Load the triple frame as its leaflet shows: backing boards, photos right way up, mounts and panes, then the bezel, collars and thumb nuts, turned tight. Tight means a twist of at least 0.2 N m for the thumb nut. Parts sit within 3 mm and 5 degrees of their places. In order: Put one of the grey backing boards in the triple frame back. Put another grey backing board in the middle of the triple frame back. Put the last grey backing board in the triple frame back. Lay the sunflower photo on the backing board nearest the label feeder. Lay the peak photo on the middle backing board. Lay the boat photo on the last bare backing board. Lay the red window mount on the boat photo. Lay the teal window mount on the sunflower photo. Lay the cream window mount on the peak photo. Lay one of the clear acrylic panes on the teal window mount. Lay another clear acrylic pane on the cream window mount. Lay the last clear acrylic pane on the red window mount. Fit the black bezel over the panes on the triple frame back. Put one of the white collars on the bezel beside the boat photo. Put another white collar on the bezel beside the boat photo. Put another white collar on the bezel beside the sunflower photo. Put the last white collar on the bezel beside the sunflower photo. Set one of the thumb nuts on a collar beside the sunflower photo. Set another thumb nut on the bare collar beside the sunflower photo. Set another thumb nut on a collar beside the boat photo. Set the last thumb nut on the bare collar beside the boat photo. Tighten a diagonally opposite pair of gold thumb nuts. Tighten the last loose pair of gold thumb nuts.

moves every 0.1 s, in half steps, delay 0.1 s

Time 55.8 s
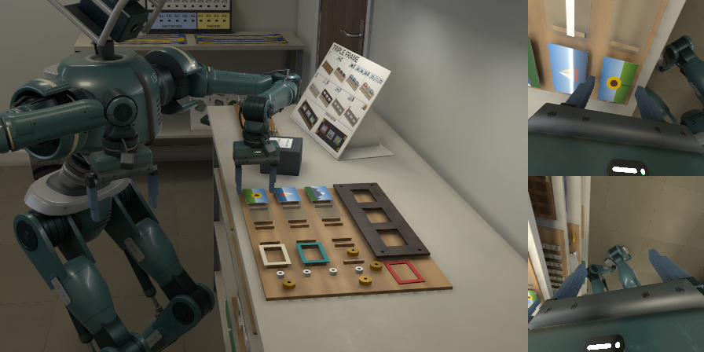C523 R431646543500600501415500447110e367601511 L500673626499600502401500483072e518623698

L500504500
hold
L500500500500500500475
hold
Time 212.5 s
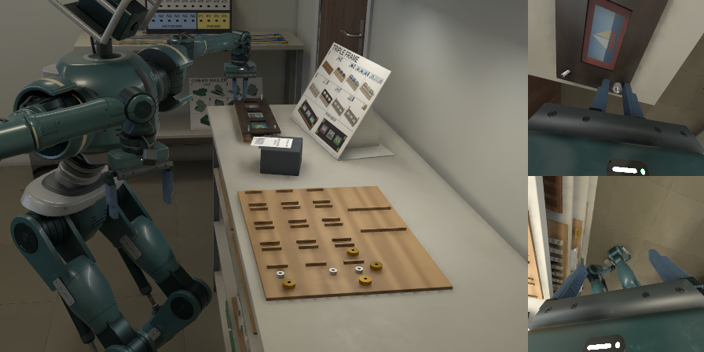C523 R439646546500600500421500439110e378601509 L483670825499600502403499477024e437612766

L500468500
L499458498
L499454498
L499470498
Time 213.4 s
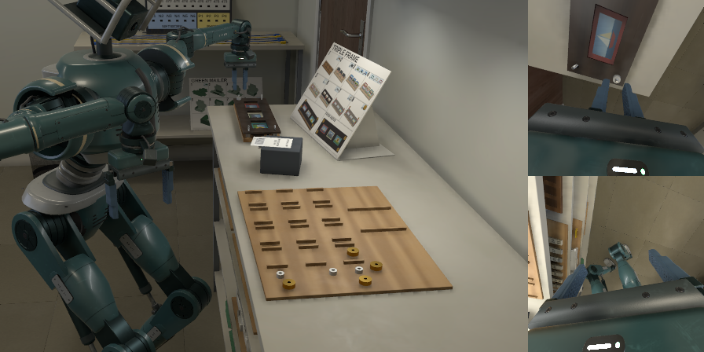C523 R439646547500600500421500439110e378601509 L483661825499600502403500477024e437608766

B511487480
B518478468
B523472459
B524470455
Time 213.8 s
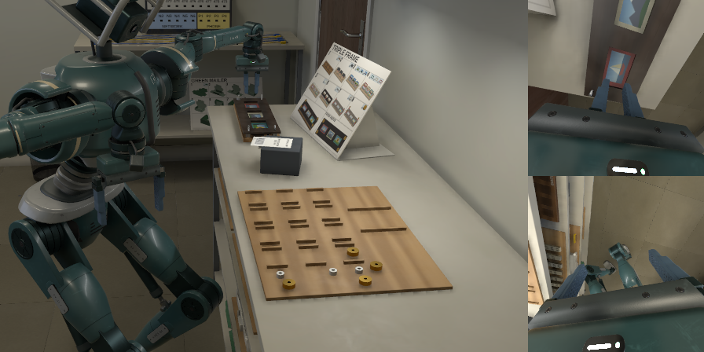C523 R434646536500600500417500444110e372601504 L497661811499600502401499484024e444608758

B523472457
B519477465
B513485477
B505493490
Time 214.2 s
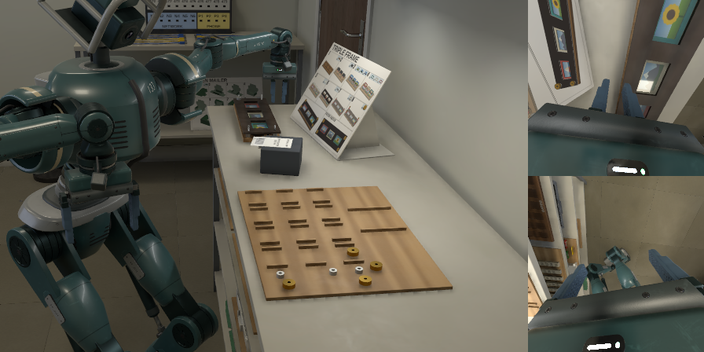C523 R425646519500600500411500454110e359601494 L519661784499600502400499495024e461608737

hold
L499502503499500498500
hold
hold
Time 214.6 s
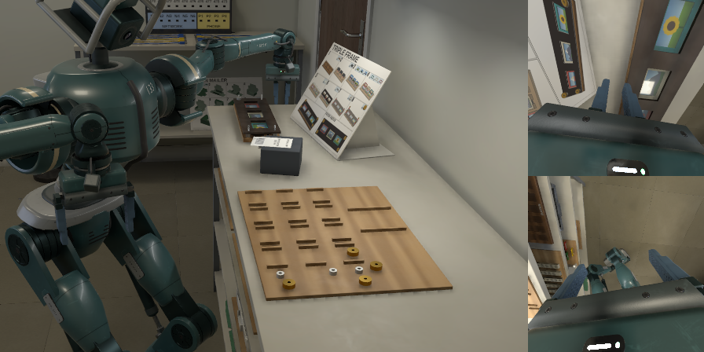C523 R424646518500600500411500455110e357601493 L520661783500600502400500496024e463608733

hold
L500494500
L500468496
L500440487500500500505
L500440450
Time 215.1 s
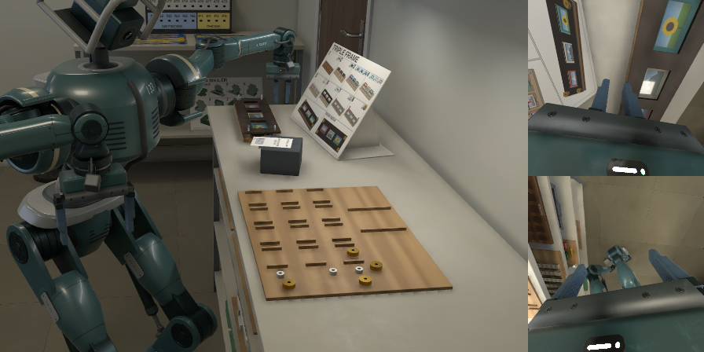C523 R424646518500600500411500455110e357601493 L520658783500600502400500496024e463607733

L505458411
L506480388500500500497e437498504
L506498384
L506506384
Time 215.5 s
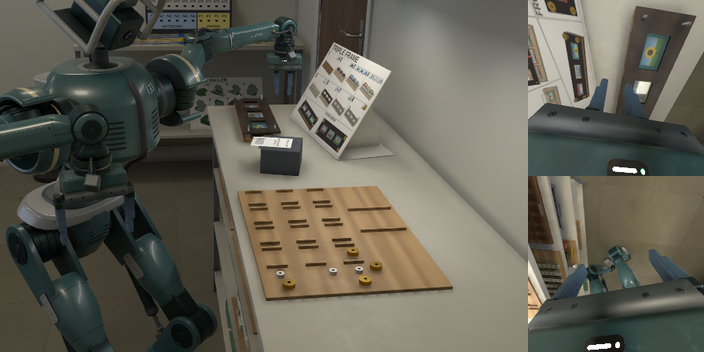C523 R424646518500600500411500455110e357601493 L521649767500600503400500496029e453603734

L507508385498500501507
L508506384
L512502382e498506501
L512500382e505508502
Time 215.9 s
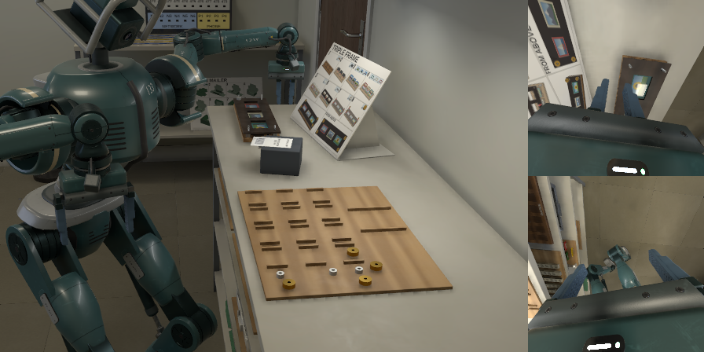C523 R424646518500600500411500455110e357601493 L522650743500600503400500496026e447603734

L508498380e514506501
L508498380
L509496382
L509498382
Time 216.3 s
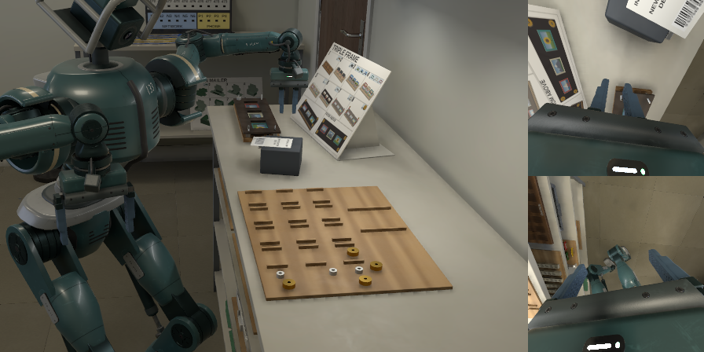C523 R424646518500600500411500455110e357601493 L523649719500600503400500496026e450604734

L509498382
L510502379e565508495
L509504382e576510489
L506504384e580512484
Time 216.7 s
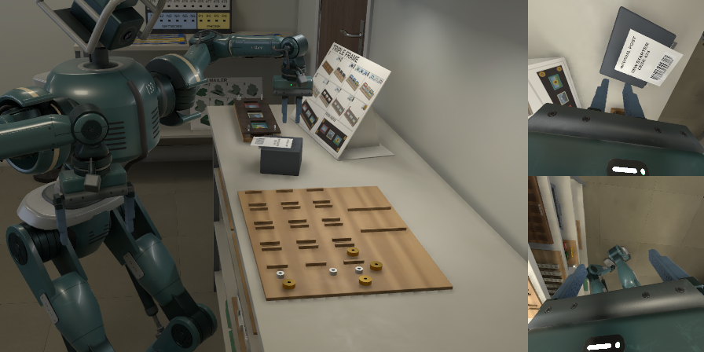C523 R424646518500600500411500455110e357601493 L525649694500600503400500496026e461604733

L504502384e584514480
L503500387e591520472
L505498391
L506498388
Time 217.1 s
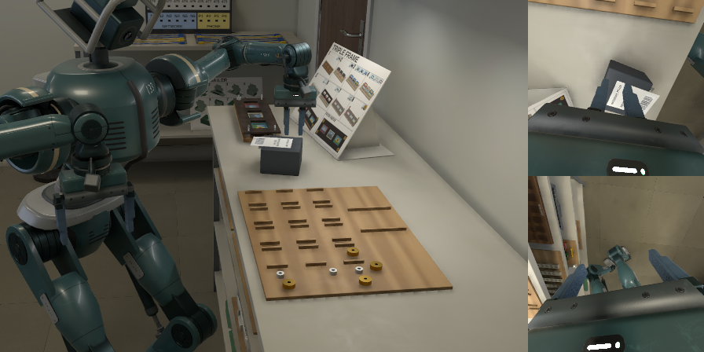C523 R424646518500600500411500455110e357601493 L525650670500600503400500496026e480607728

L502500385
L499500383
L497500379
L495500380
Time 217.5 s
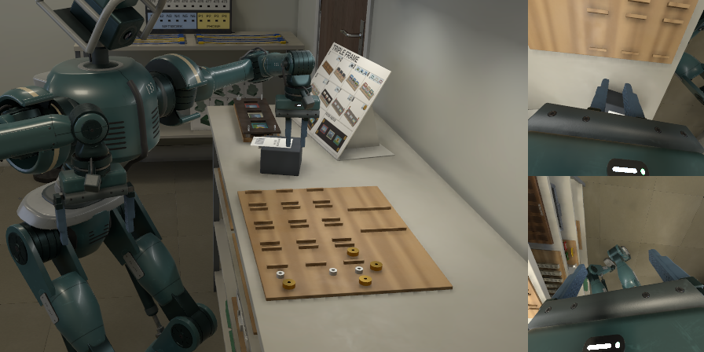C523 R424646518500600500411500455110e357601493 L525649646500600503400500496026e502613714

L492500379
L490498380e566504394
L490494383e554474397
Re500500500 L487494382e542460396
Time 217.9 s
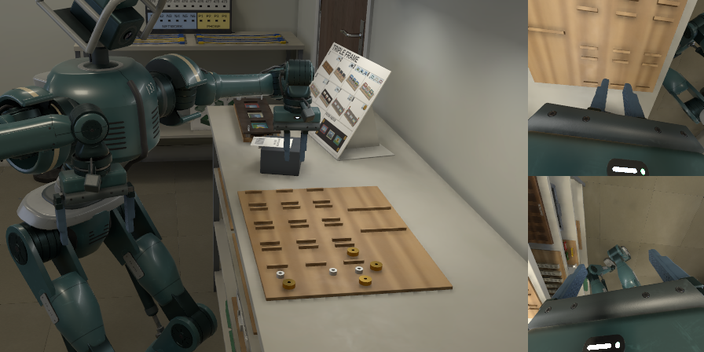C523 R424646518500600500411500455110e357601493 L524649621499600502400499496026e518618691

L486498380e533468392
L489502381e523466395
L493502386e514474395
L495500385
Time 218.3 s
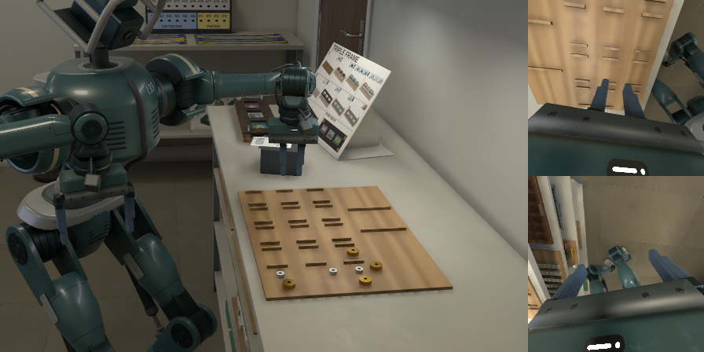C523 R424646518500600500411500455110e357601493 L521649596499600503400500496026e525610668

L493500381
L490500380
L488500380
L487502382
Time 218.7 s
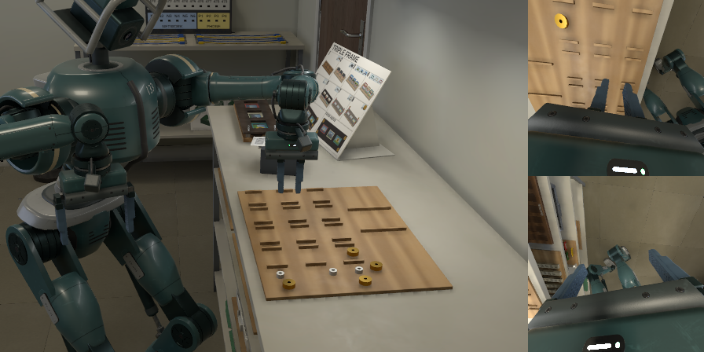C523 R424646518500600500411500455110e357601493 L519648571499600503400500496026e525607644

L488508384
L489524386
L492544396
L497572422
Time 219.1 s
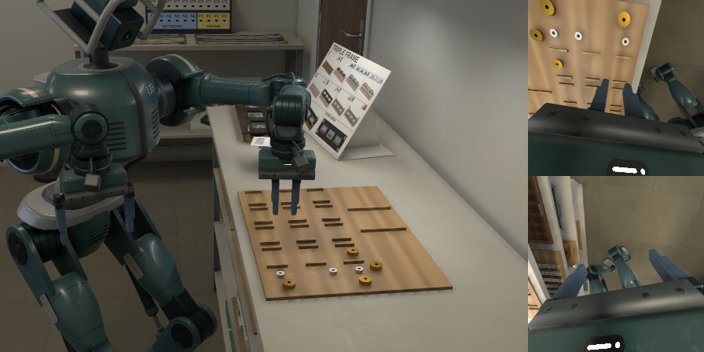C523 R424646518500600500411500455110e357601493 L515650547500600503400500496026e517607620

L501592452
L505590475
L503572489
L503540496
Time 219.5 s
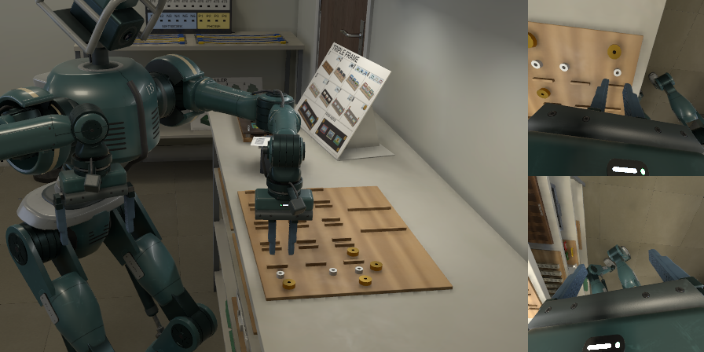C523 R424646518500600500411500455110e357601493 L515667535500600503400500496026e510614609

hold
hold
hold
hold
hold
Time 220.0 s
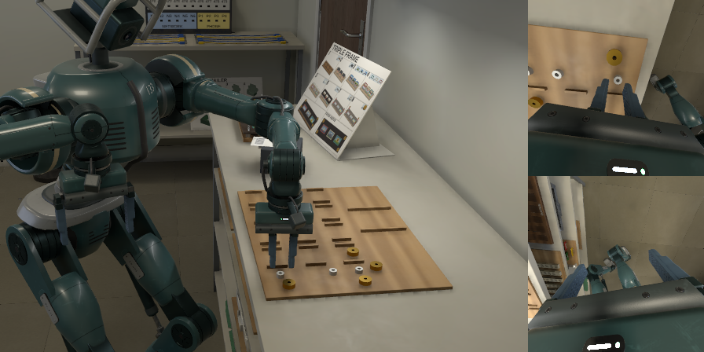C523 R424646518500600500411500455110e357601493 L515672534500600502400500496026e510617609

L501502502
hold
L501500502
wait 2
L498512496500500500503
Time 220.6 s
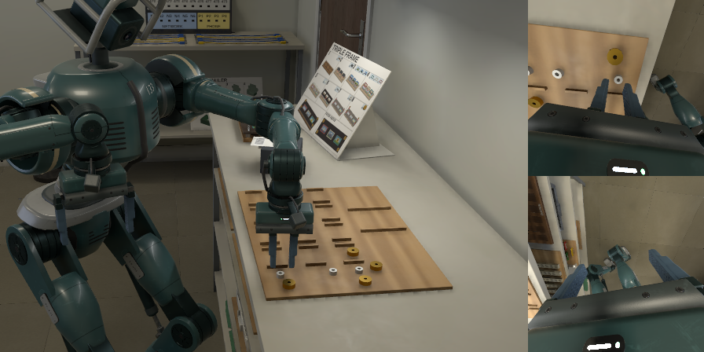C523 R424646518500600500411500455110e357601493 L515672535500600502400500496026e510617610

L498522492
L496524493
L498518496500500500495
L498512501
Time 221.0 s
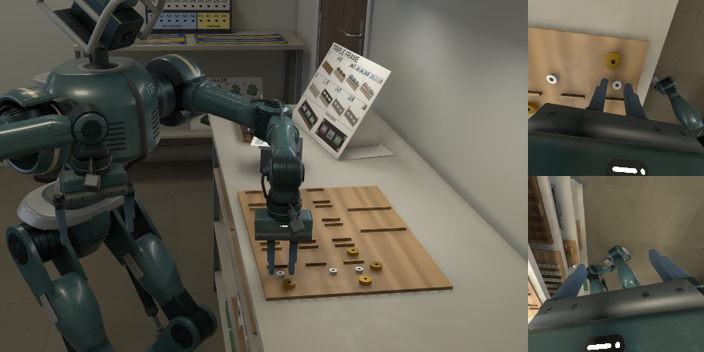C523 R424646518500600500411500455110e357601493 L514675534500600502400500496029e509618609

L500508500
hold
hold
hold
L500500500500500500484
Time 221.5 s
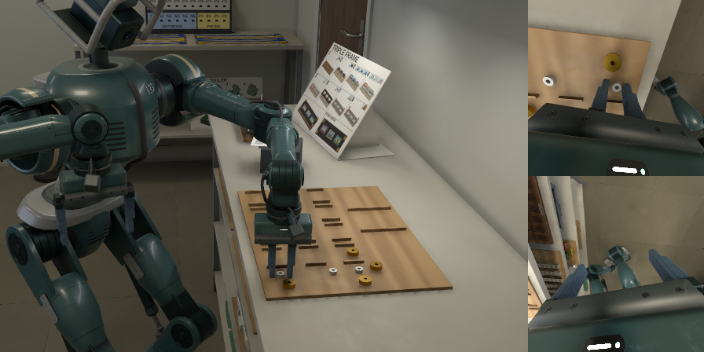C523 R424646518500600500411500455110e357601493 L514677534500600502400500496024e509619608

hold
hold
hold
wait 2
L497472499
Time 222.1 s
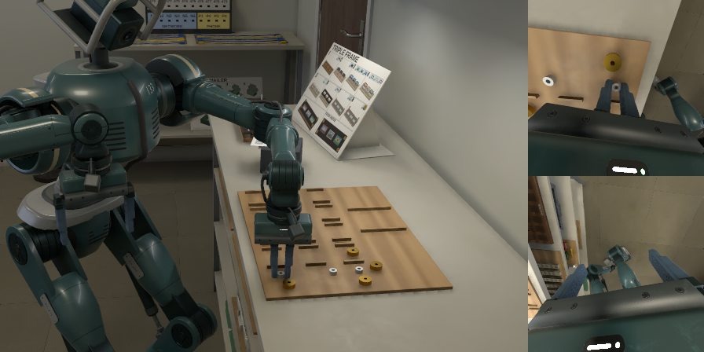C523 R424646518500600500411500455110e357601493 L514677534500600502400500496015e509619608

L497442499
L497418499
L500420500
L500446500500500500500
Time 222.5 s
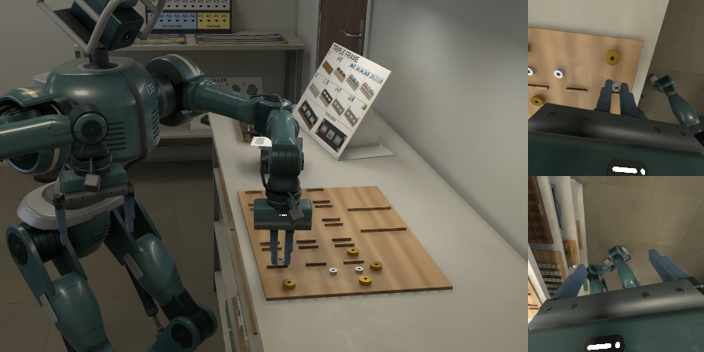C523 R424646518500600500411500455110e357601493 L514667533500600502400500496015e509614608

hold
hold
L500502500
hold
